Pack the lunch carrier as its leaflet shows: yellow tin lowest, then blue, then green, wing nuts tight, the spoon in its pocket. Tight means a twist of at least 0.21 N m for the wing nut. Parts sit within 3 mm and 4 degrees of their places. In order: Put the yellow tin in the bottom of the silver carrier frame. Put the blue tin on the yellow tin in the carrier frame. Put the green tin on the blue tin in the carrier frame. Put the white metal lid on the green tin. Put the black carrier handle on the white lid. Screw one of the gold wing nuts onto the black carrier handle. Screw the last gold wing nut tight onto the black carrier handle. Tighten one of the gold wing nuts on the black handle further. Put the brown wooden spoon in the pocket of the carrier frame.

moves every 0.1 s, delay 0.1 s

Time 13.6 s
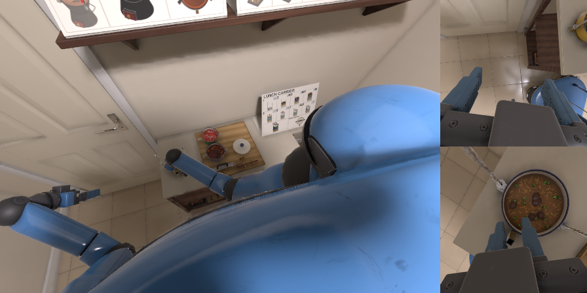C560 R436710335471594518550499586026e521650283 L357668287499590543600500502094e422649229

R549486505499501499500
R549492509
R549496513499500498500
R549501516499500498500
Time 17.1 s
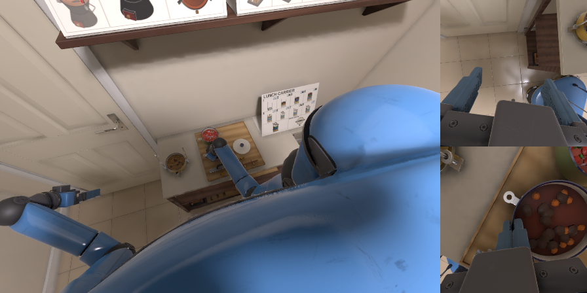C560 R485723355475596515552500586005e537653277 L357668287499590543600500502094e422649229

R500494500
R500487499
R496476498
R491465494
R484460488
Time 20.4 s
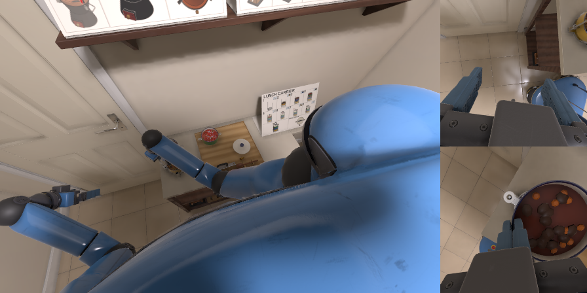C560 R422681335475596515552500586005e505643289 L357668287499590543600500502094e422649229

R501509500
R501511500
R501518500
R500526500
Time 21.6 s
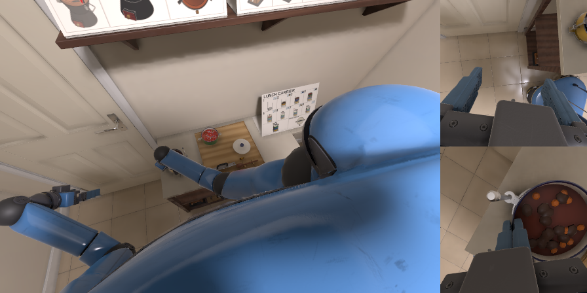C560 R422711335476596516552499585005e506644288 L357668287499590543600500502094e422649229

R500504500
hold
hold
hold
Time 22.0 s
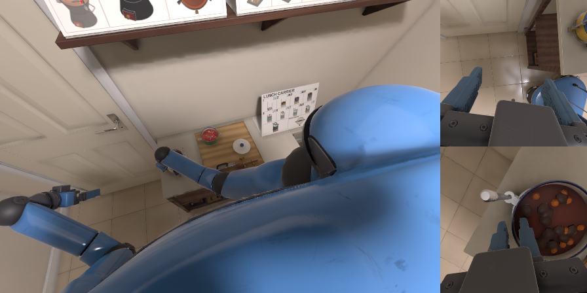C560 R422712336475596516552499585020e506644289 L357668287499590543600500502094e422649229

hold
R501494499
R505488499500500500506
R516484497
R530483494
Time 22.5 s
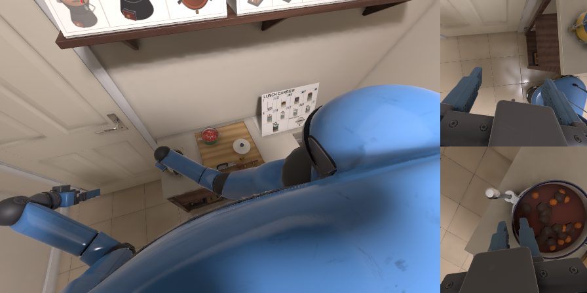C560 R423708335475596517552499585020e509646287 L357668287499590543600500502094e422649229

R542485493500500501500
R549489494
R551492503501500501500
R550495514501500501500
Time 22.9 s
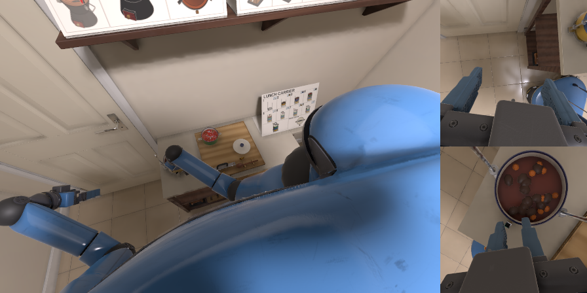C560 R442702333474595517552499585026e526652280 L357668287499590543600500502094e422649229

R545498526
R539501535500500500500
R532504542500500501500
R527507545501501501500
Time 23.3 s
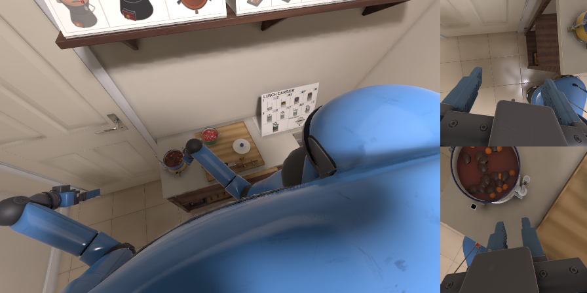C560 R460702345473595517552500586026e532652280 L357668287499590543600500502094e422649229

R523509548
R519511548501500501500
R517511549
R517511548
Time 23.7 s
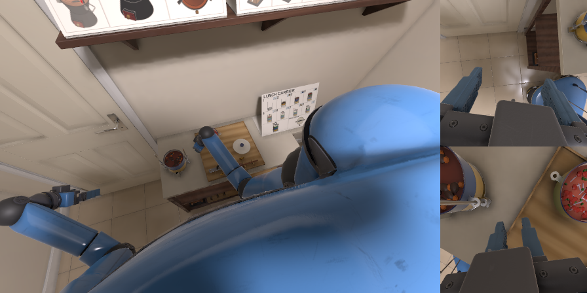C560 R470706366471594518552500585026e529650290 L357668287499590543600500502094e422649229

R515509542501501500500
R513507534
R508504523501500501500
R504502513
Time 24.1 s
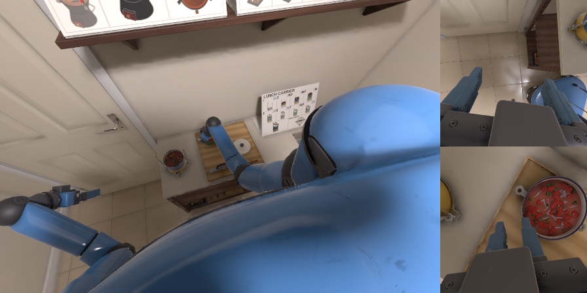C560 R476710384470594518552500585026e527646301 L357668287499590543600500502094e422649229

hold
R501499501
hold
hold
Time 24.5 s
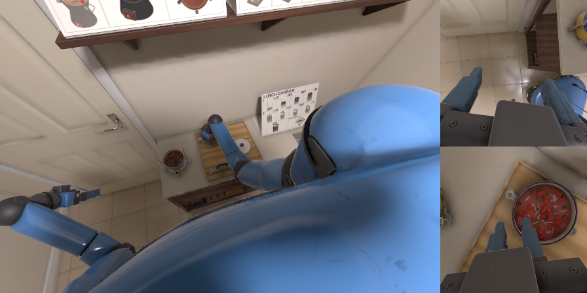C560 R476711386470593519552500585026e527646302 L357668287499590543600500502094e422649229

R499505500
R498511501
R496517502500499500500
R496520503
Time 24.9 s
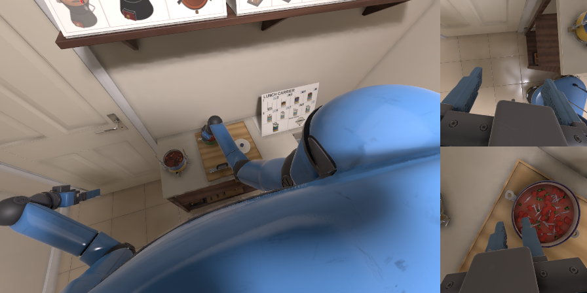C560 R475715386470593519552500586026e526645304 L357668287499590543600500502094e422649229

R497518503
R498513501
R499510500
R500507500
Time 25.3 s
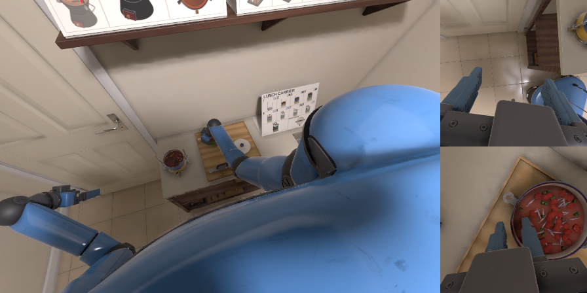C560 R474722387470594518551500586026e525644306 L357668287499590543600500502094e422649229

hold
hold
R501500500500500500474
hold
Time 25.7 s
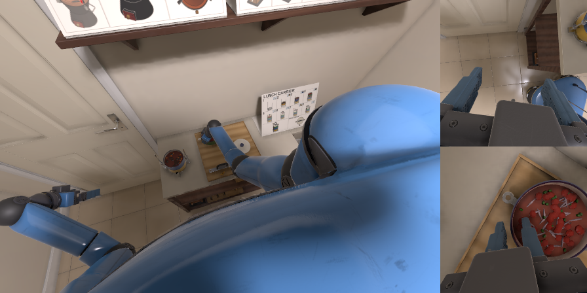C560 R474723387470593518551500586026e524644307 L357668287499590543600500502094e422649229

R500500500
hold
hold
hold
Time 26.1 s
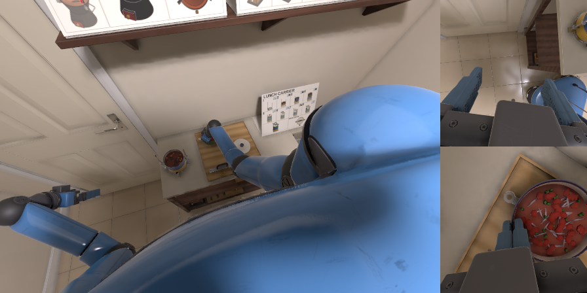C560 R474723387470593518551500586006e524643307 L357668287499590543600500502094e422649229

hold
hold
R500494500
R499487499
R496475497
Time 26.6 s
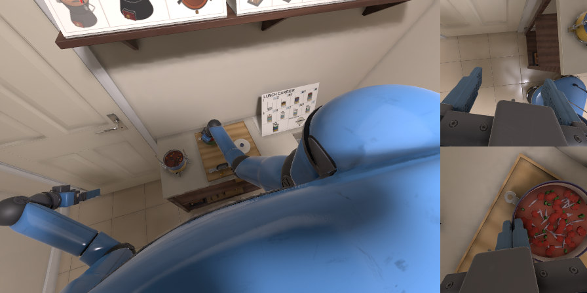C560 R474721386469594518552500586006e525644306 L357668287499590543600500502094e422649229

R492466492
R485461485
R479459480
R476459478
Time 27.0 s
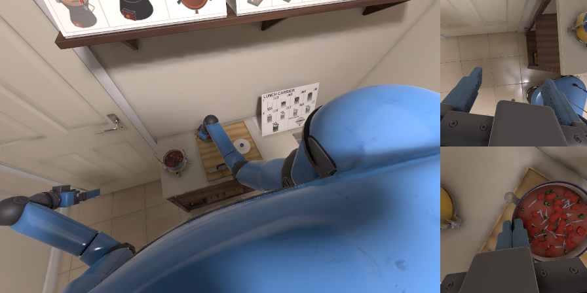C560 R468705381470594518552500586006e525646300 L357668287499590543600500502094e422649229

R475459477
R475459477
R475459477
R475460476
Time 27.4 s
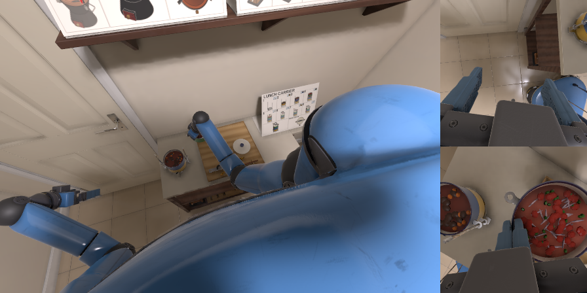C560 R458688371470594518552500586006e522647296 L357668287499590543600500502094e422649229

R475460476
R472465473
R468472470
R465483467
